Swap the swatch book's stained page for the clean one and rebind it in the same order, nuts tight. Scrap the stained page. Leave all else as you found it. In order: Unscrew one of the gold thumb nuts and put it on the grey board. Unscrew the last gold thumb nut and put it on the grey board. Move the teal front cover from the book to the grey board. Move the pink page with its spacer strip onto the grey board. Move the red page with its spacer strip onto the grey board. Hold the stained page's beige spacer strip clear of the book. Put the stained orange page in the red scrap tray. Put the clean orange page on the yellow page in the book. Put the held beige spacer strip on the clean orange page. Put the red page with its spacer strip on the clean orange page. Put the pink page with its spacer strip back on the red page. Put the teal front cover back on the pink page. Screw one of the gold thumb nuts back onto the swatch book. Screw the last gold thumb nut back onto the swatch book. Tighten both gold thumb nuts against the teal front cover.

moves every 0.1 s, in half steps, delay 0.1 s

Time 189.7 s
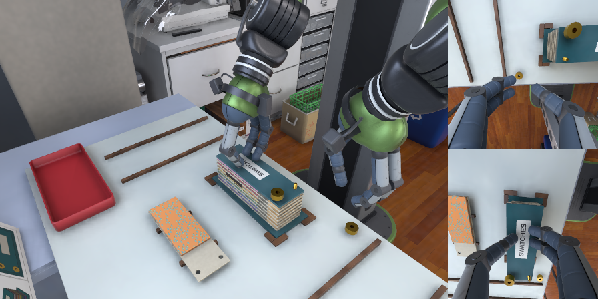C537 R510585365500600500569500572017t500483645i512516646m488517646e534495457 L548579338500600499455500589025t500522645i512480647m488479646e599501394

L435494510500538500500
L435498510501538501500
L435498510501538501500
L438498510500536500500
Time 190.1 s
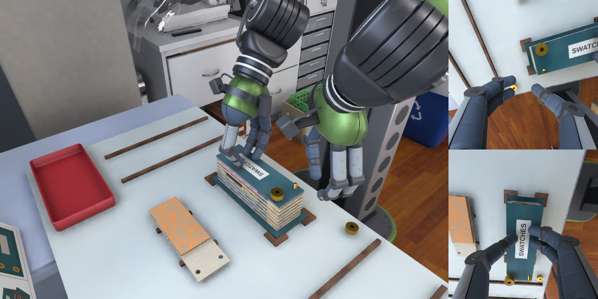C537 R510585365500600500569500572017t500483645i512516646m488517646e534495457 L536578340500600500477500597025t500522645i512480647m488479646e593500388

L442498509500534500500
L448500509500530500500
L457504508500524500500
L467508506500518500500
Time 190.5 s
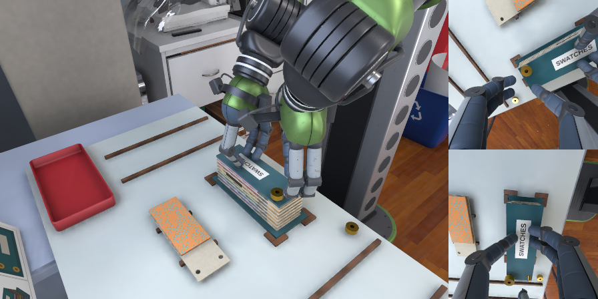C537 R510585365500600500569500572017t500483645i512516646m488517646e534495457 L526578341500600500498500600025t500522645i512480647m488479646e585498382

L482512504
L493514501
L500512503500502500500
hold
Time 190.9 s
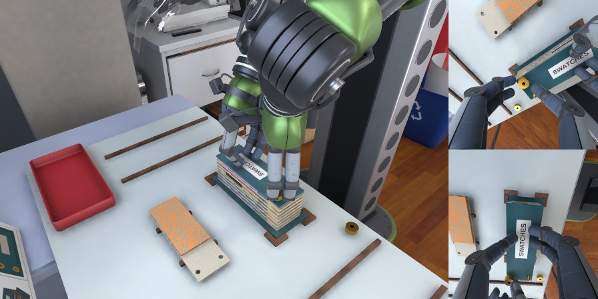C537 R510585365500600500569500572017t500483645i512516646m488517646e534495457 L521580341501600500506500600025t500522645i512480647m488479646e580496379

hold
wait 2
L501502501
R500502503 L501506501t500499500m500501500
L501512501
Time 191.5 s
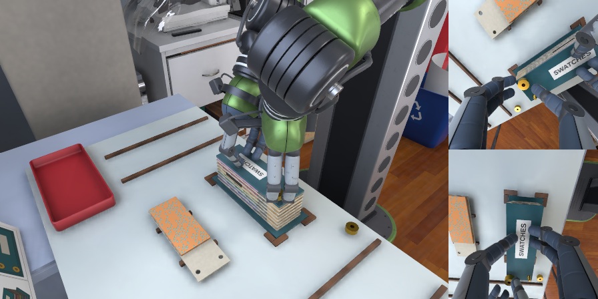C537 R510585365500600500569500572017t500483645i512516646m488517646e534495457 L521581341501600500507500600025t500522645i512480647m488479646e580496379

L501514501
R500504503 L503514503
L501512501
hold
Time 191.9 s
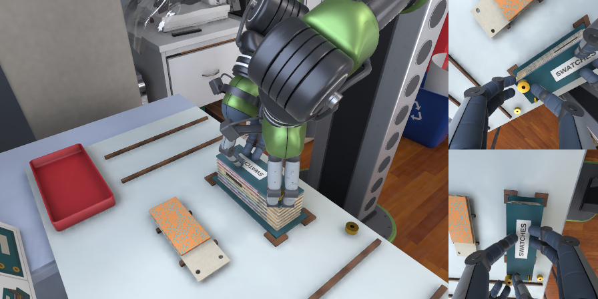C537 R510585365500600500569500572017t500483645i512516646m488517646e534495457 L521584341501600500507500600024t500521645i512480647m488480646e579496378

L501502501
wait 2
Lt500495500i500505500m500505500
hold
Lt500495500i500505500m500505500
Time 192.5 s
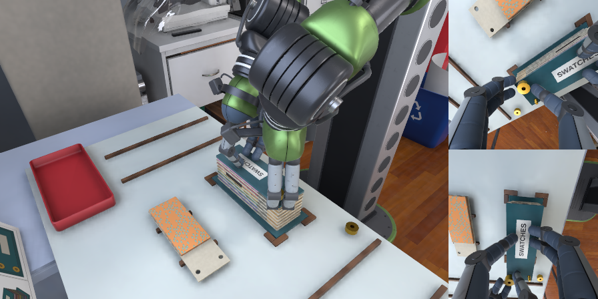C537 R510585365500600500569500572017t500483645i512517646m488517646e534495457 L522585341501600500507500600022t500520645i512481647m488481646e579496378

Lt500501500i500505500m500505500
Li500505500m500505500
Li500505500m500505500
Li500501500m500505500
